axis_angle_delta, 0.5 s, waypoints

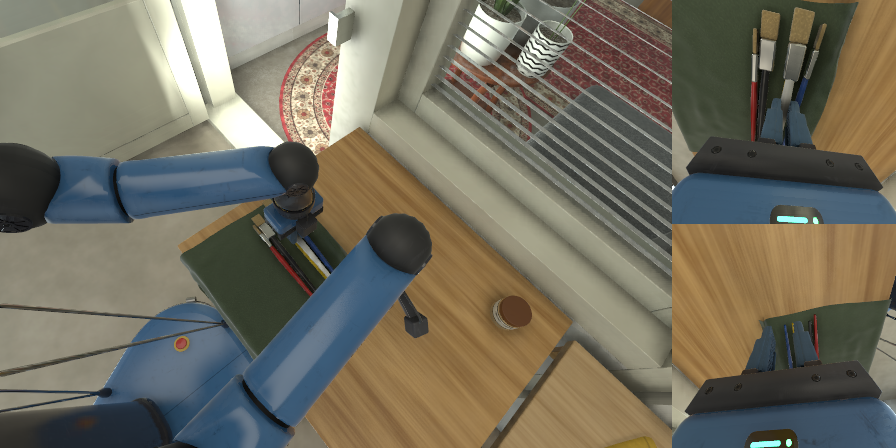R 472 -155 96, 0 1 -100, -100 0 0, 28. L 458 28 51, 0 0 -100, 100 -1 0, 11. Base. Camera 293 -200 679, 35 27 -90, 76 -65 9

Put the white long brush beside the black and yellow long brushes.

right position: 0.0 0.0 0.0
left position: -1.4 -0.1 -1.7; rotation: -0.07 0.04 1.00 0.4; gripper: 0.0
